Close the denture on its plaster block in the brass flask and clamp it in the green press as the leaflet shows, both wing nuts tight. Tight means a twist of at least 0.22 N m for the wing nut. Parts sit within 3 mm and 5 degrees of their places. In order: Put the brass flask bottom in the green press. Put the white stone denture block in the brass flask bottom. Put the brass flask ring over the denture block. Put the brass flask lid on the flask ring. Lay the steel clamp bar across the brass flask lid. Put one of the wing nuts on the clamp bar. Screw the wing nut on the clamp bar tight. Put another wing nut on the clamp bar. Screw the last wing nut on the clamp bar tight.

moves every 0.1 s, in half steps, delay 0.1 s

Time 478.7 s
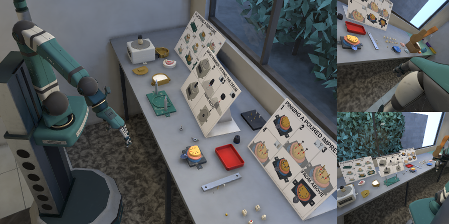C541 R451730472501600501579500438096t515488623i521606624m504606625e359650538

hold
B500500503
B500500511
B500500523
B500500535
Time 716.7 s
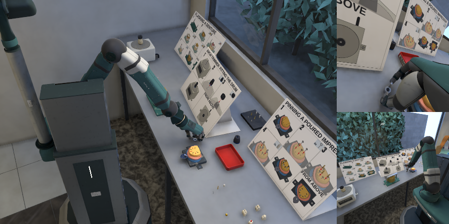C541 R535780519508598516594498465021t515521624i516571626m506544566e448662524

R499488498500502500500
R500488500m500501498
R500488500
R500482500500500500500
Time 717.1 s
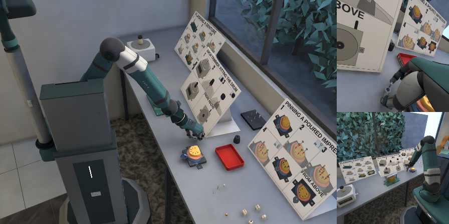C541 R535778519508598517594498465021t515521624i516571626m506544564e446661524

R497470503
R491456510500498500500
R487442516
R481438522500496500500
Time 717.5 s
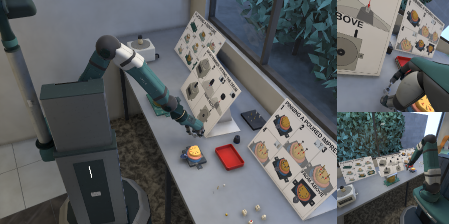C541 R534772519508598517594498465022t515521624i516571626m506545563e441658525

R475440531500494500500
R468444540500492500500
R462450546500490500500
R461456551500488500500
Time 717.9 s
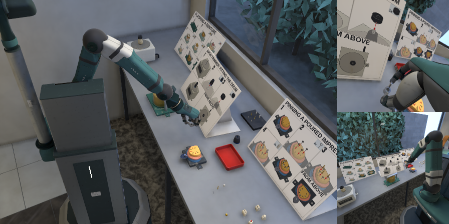C541 R529759526508598517595497469022t515521624i516571626m506545562e428652527

R463464555501488502500
R462472557501488502500
R461478560501486502500
R459484562501484502500
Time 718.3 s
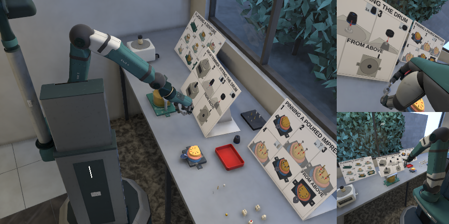C541 R520751536507598518597497478022t515521624i516571626m506545562e416649529

R462488564500484500500
R465492565500484500500
R463494567501482502500
R464494569501482502500t502508499
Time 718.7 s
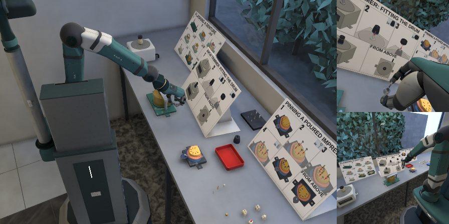C541 R511748549504598518599497490022t515521624i516571626m506545562e408648530

R464498569502482499500
R464504569502482499500
R467510570501480502500
R473518564501482502500
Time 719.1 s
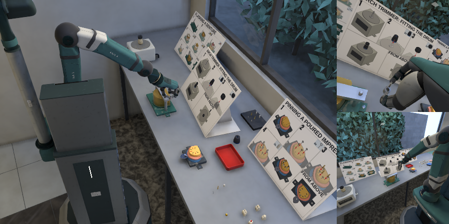C541 R504748563502598518600497503022t516521624i516571625m506545562e403648530

R479524551502488499500
R487520533502492499500
R494510517
hold
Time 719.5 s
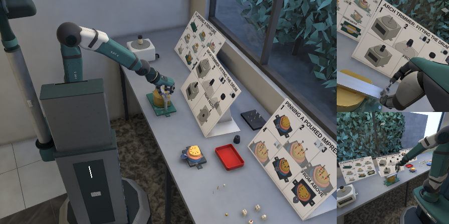C541 R499752573500598519599497513022t516521624i516571625m506545562e405648531

hold
Rt499509498
hold
hold
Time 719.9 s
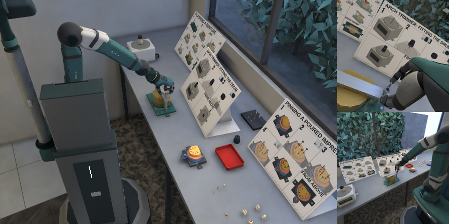C541 R499752574500598519599498514022t516521624i516571625m506545562e406648531

R499502498
R501504497
R501504497
R501504497
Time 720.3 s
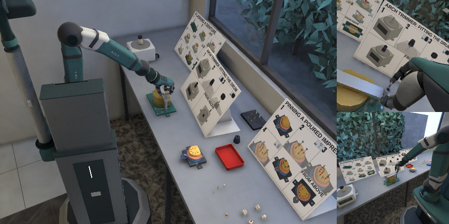C541 R499753573500598519599498514022t515521624i516571625m506545562e406648531

hold
Rt501508499
hold
hold
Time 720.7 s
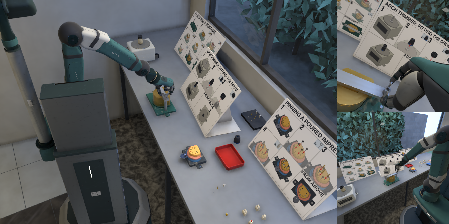C541 R499753573500598519599498514022t515521624i516571625m506545562e406648531

R500500500
hold
R500502500
R499504498
hold
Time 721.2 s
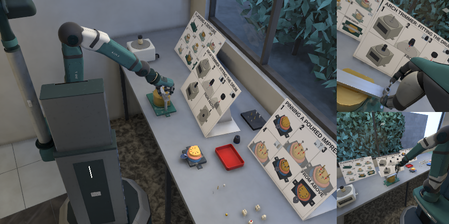C541 R499753573500598519599498514022t515521624i516571625m506545562e407648531

R500502500
R500502500
R500502500
hold
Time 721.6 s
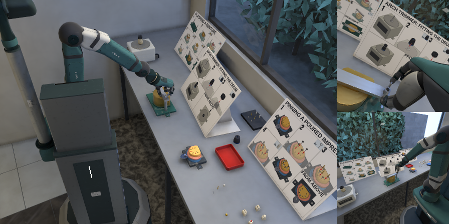C541 R499754573500598519599498514022t515521624i516571625m506545562e407648531

R500502500
hold
R500504500
hold
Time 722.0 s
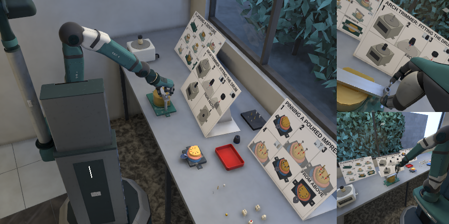C541 R499754573500598519599498514022t515521624i516571625m506545562e407648531

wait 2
Rt500504499i500496499
Rt500499500i500499500
Rt500498500i500502500
Rt500496500i500504500
Rt500495500i500506500m500499503
Rt500497500m500499507
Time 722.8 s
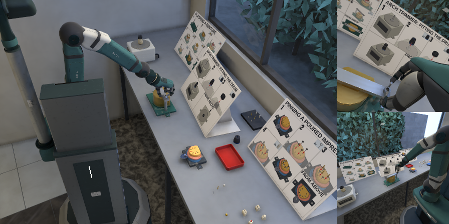C541 R499755573500598519599498514026t516518624i515574625m506545563e407648531

Rm500498507
Rm500500506
Rm500500505
hold
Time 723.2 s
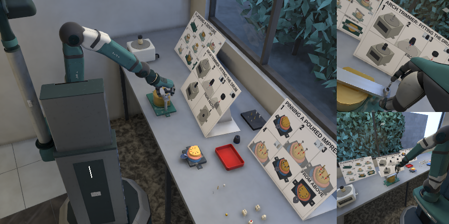C541 R499755573500598519599498514030t515516624i515578626m506543571e407648531

Rm500500503
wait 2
R499500498498498501500
R500498496493494503500
R499498492491490504500
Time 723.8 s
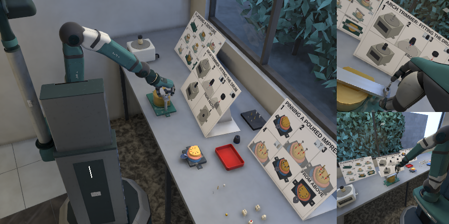C541 R499755573500598518599498514030t515516624i515578626m506543574e407648531

R496498491492492501500
R496500491493492498500
R496500491493492498500
R495500491494494500500
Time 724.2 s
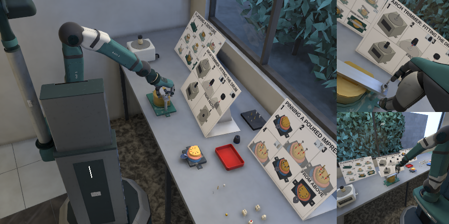C541 R498754571498599511598500520030t515516624i515578626m506543574e407648531

R491500493496494500500
R489500493495494498500
R492500495495492498500
R492500495496494500500
